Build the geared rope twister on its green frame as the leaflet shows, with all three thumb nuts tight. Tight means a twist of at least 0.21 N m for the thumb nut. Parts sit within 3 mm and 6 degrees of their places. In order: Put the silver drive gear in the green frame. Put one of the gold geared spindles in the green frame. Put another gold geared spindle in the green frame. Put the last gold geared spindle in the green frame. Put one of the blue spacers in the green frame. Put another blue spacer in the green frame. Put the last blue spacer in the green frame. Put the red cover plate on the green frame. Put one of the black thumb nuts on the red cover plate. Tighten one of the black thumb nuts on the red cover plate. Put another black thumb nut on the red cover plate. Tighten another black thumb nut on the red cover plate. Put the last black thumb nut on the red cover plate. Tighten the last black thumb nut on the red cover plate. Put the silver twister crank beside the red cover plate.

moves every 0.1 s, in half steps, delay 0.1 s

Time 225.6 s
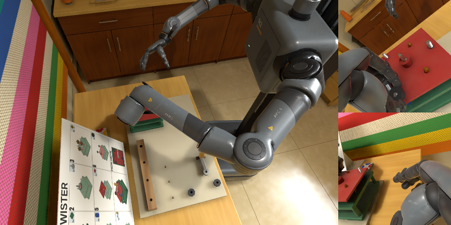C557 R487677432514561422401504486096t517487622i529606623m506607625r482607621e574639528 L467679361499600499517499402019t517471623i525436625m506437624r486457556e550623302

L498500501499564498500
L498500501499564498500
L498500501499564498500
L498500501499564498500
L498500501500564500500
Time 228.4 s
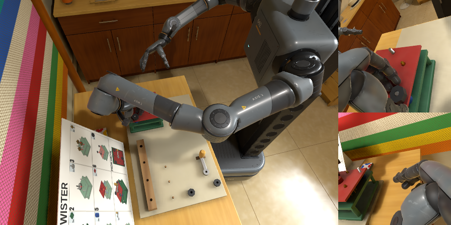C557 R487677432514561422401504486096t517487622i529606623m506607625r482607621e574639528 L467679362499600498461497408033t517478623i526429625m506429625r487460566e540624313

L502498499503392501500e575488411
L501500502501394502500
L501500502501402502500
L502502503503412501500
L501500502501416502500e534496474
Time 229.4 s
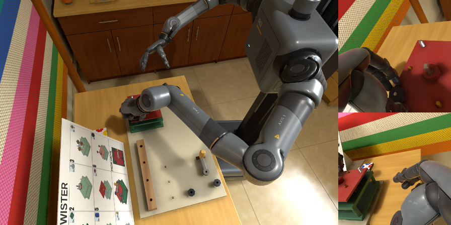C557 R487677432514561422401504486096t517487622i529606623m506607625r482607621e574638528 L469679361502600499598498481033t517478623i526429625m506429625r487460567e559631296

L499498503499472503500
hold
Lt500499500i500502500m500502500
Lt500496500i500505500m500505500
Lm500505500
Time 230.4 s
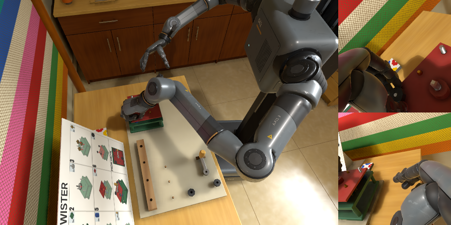C557 R487677432514561422401504486096t517487622i529606623m506607625r482607621e574638528 L469678361501600499600499502022t517474624i525435624m506437625r487460567e558633298

Lt501486496i499507498m500505497r500500497
Lt501484495i499508498m500506496
Lt501486496m500506497r500500497
Lt501486496i499509498m500507497r500500497
Lr500500497
L499500498500508500500i499508498m500507498r500500497
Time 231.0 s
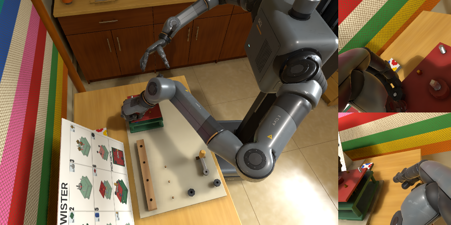C557 R487677432514561422401504486096t517487622i529606623m506607625r482607621e574638528 L469679361501600500600499502019t517472623i525436625m506437624r487460562e558633298

L499500498499520498500
L502500499499532498500t502485496i499508498r500499497
L500500500500540500500t502483495i499509497m500508497
L502500499500546500500t502482495i499510497r500499498
L502500499500548500500t501480494i499511497m500509496r500499498
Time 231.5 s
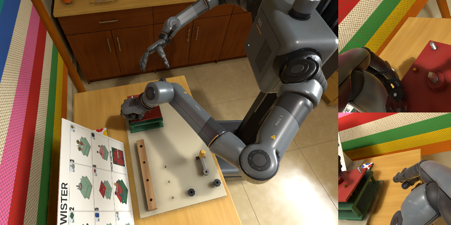C557 R487677432514561422401504486096t517487622i529606623m506607625r482607621e574638528 L469679361501600499597499476019t518472623i525437625m506438624r487459558e560630295

L500500500500546500500
L500500500502546499500r500499499
L499500498502546499500
L499500498500546500500
L500500500500546500500
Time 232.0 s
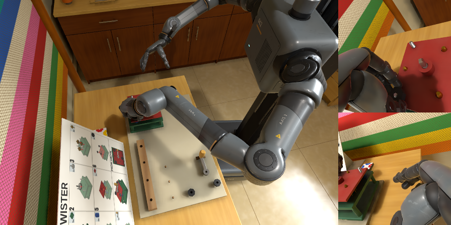C557 R487677432514561422401504486096t517487622i529606623m506607625r482607621e574638528 L468679361501600499578499437018t517472623i525437625m506438624r486458556e559626295

L500500500500546500500
L499500498500548500500
L499500498500548500500
L499500498500546500500
L500500500497546499500
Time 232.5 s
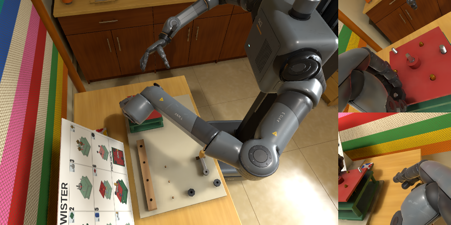C557 R487677432514561422401504486096t517487622i529606623m506607625r482607621e574638528 L468679361500600499544499410018t517472623i525437625m506438624r486458556e554627298

L499500498497538499500
L499500498500528500500
L499500498500516500500
hold
hold
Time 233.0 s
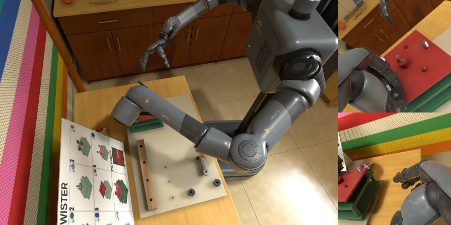C557 R487677432514561422401504486096t517487622i529606623m506607625r482607621e574638528 L467679362499600499519499402018t517472623i525437625m506438624r486458556e551628302

L500500500498508501500
L500500500498518501500
L497500499499530498500
L497500499499538498500t501486496i499508497m500506498r500499500
L498500501500542500500t501484496i499509497m500507498
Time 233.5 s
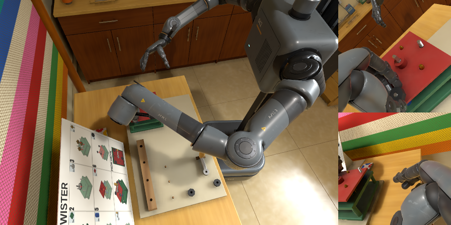C557 R487677432514561422401504486096t517487622i529606623m506607625r482607621e574638528 L467679362499600499502499400018t517472623i525437625m506438624r486458556e546628307

L500500500500542500500t501482495i499510497m500508497
L500500500500542500500t501480493i499511496m500509496
L500500500500544500500
L498500501498544501500t500482495i499510497m500508497
L498500501497542499500t501481494i499511496m500509496
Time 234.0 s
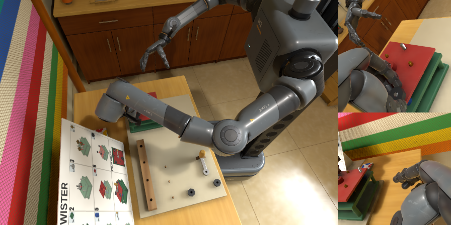C557 R487677432514561422401504486096t517487622i529606623m506607625r482607621e574638528 L467679362499600500463499407018t518472623i525437624m506438624r486457556e539628317

L498500501497542499500
L498500501500542500500
L500500500500534500500m500508497
L500500500498524501500
L498500501498514501500
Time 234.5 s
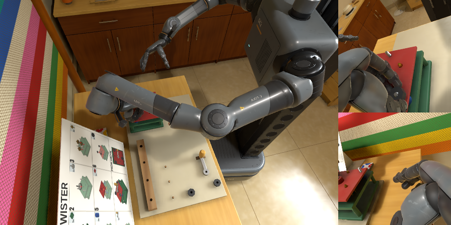C557 R487677432514561422401504486096t517487622i529606623m506607625r482607621e574638528 L467679363499600500434499425018t518472623i525437624m506438624r486457556e533626327

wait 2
Lt499485496i499509498m500506498
Lt500495499i500503499m500502499
Lt500501500i500499500m500499500
L500500500t500501500i500499500m500499500
Lt500502500i500499500m500498500
Lt500502500i500498500m500498500
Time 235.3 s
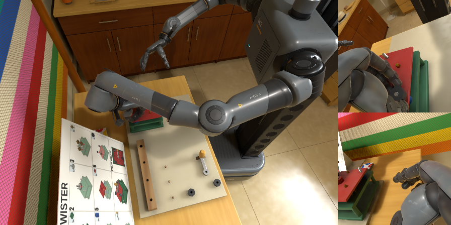C557 R487677432514561422401504486096t517487622i529606623m506607625r482607621e574638528 L467679363498600500431499428022t519474623i525434625m506436625r486457556e533626327

L500500500t499505500i501494500m500492500r500501502
Lt499505500i501494500m500491500r500501505
Lt499503500i500496500m500494500r500501505
Li500499500r500501505
Lt499500500r500501505
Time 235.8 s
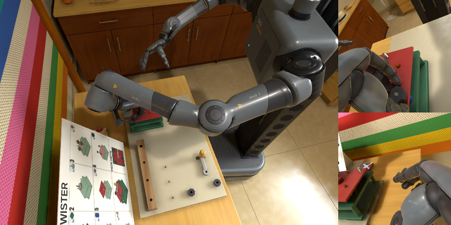C557 R487677432514561422401504486096t517487622i529606623m506607625r482607621e574638528 L467679363498600500431498428034t518478623i526428625m506428625r487458562e533626327

Lm500501500r500501504
L500500500500494500500r500501503
L500500500500460500500e518502456
L500500500500426500500
L502500496500408500500
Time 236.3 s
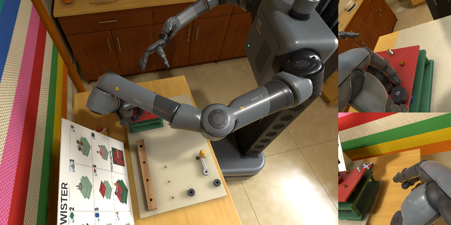C557 R487678433514561422401504486096t517487622i529606623m506607625r482607621e574639528 L466679363499600498453498412034t517479623i526428625m506429625r487460566e537626319

L502498496502404499500
L502498499503404501500e567500418
L501500502501406502500
L503500501501406502500
L503500501501406502500
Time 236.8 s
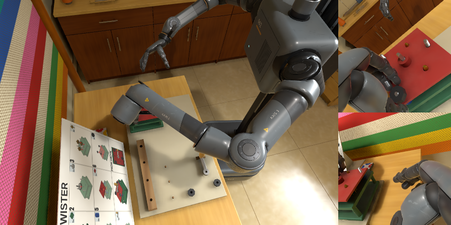C557 R487677432514561422401504486096t517487622i529606623m506607625r482607621e574639528 L467679361500600497539497408034t517479623i526428625m506429625r487460566e553626299

L503500501501408502500e543498466
L501500502501408502500e533520482
L499500503501408502500
L499500503501406502500
L501502502501404502500
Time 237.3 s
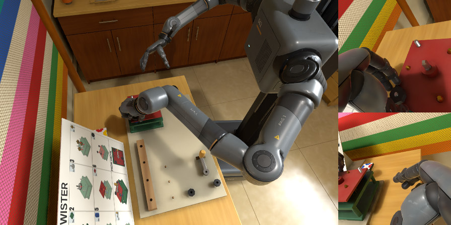C557 R487677432514561422401504486096t517487622i529606623m506607625r482607621e574639528 L469679361502600499595497469034t517479623i526428625m506429625r487460566e560630295

L500498500499408503500
L500498500499440503500
hold
hold
Lt500498500i500502500m500502500
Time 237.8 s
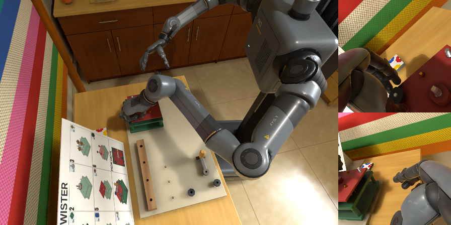C557 R487677432514561422401504486096t517487622i529606623m506607625r482607621e574639528 L469679361501600500599499513034t517479623i526428625m506429625r487460566e557636299

L500500500t500495500i500505500m500505500
Lm500505500
Lt500496500i500505500m500505500
Lt500496500i500505500m500505500
L500500500500498500500t500501500i500505500m500505500
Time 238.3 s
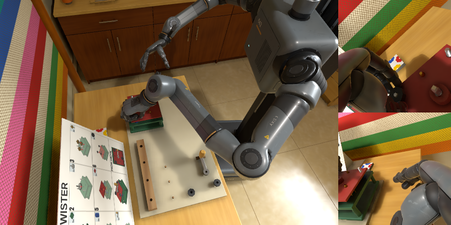C557 R487677432514561422401504486096t517487622i529606623m506607625r482607621e574639528 L469679361501600500599499513023t517474624i525434625m506435625r487460566e557636299

Li500501500m500505500
Lt501492498i500504498m500503498
Lt502480495i499508497m500506496r500500497
Lt502478494i499509497m500507496
Lt502482495r500500497
Lr500500497
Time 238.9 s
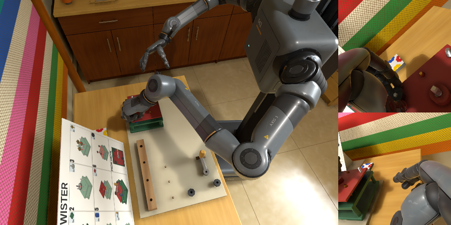C557 R487677432514561422401504486096t517487622i529606623m506607625r482607621e574639528 L469679361501600500599499514019t517472623i525436624m506437624r487460564e557636300

L500498500500502500500r500500497
L500500500500508500500r500500497
L500500500500516500500
L500498500500526500500r500499497
L500500500500536500500
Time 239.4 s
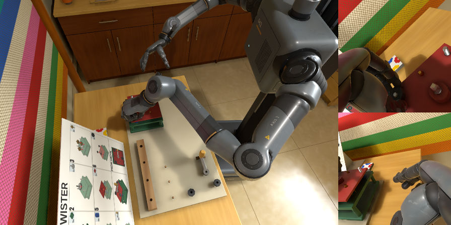C557 R487677432514561422401504486096t517487622i529606623m506607625r482607621e574639528 L469679361501600499600499505019t518472623i525436624m506437624r487460560e558635298

L500500500500540500500
L500498500500540500500t500483495r500499499
L500498500500540500500
L500500500500540500500
L498500501500540500500t499482494i499510497m500508497r500499499
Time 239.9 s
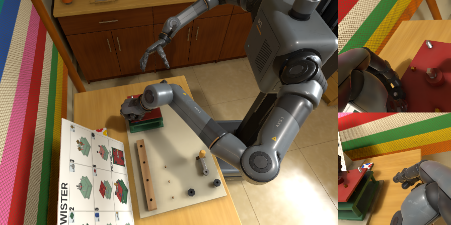C557 R487677432514561422401504486096t517487622i529606623m506607625r482607621e574639528 L469679361501600499595498469018t518471623i525436624m506438624r487458557e560631295

L500500500500540500500t500480494i499511497m500509497
L500500500500542500500t500477492i499512496m500510496
L498500501500542500500t500476492i499513496
L501500502500540500500
L501500502500540500500t499476491
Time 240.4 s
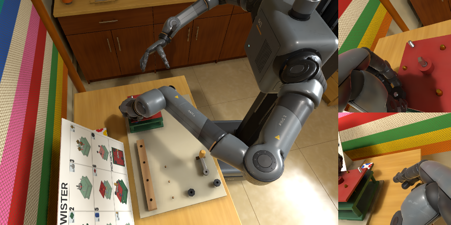C557 R487677432514561422401504486096t517487622i529606623m506607625r482607621e574639528 L468679361501600498577498436018t519471623i525436624m506438624r486457556e559628295

L501500502502534499500
L501500502502526499500
L501500502500514500500t497477492
hold
hold
